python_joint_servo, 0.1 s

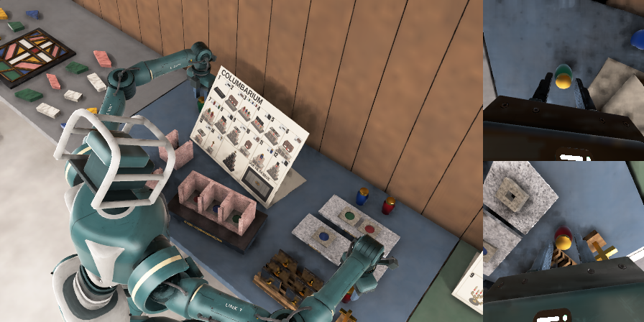R joints 114 62 -113 78 -79 91 -151, 495 -442 67, 0 0 -100, -26 -96 0, 42. L joints 107 51 -108 57 -79 92 -161, 551 457 69, 0 0 -100, 26 -97 0, 42. Torso joints 254. Base. Camera -144 -752 1308, 39 53 -75, 83 -56 4
right.servo_j([1.990, 1.088, -1.969, 1.366, -1.379, 1.587, -2.632])
right.gripper.move(0.042)
left.servo_j([1.862, 0.897, -1.877, 0.995, -1.378, 1.609, -2.806])
left.gripper.move(0.042)
torso.move(0.254)
base.move(0.000, 0.000, 0.000)

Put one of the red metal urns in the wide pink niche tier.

right.gripper.move(0.035)
left.gripper.move(0.035)
